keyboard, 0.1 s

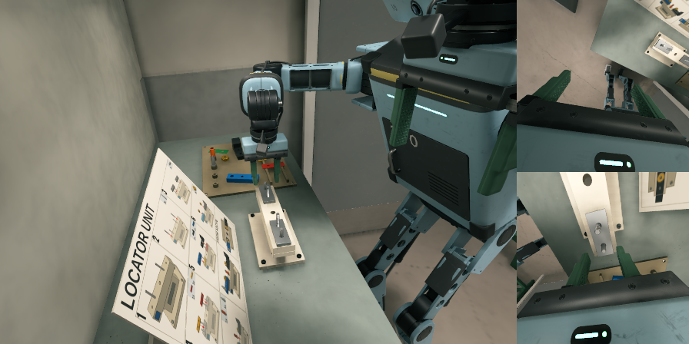R -3 436 695, -1 100 1, -99 0 -16, 48. L 194 168 299, 0 100 0, -36 0 93, 110. Base. Camera 1407, -3 51 86, 100 5 0

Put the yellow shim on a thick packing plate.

R> a1 f1 w22
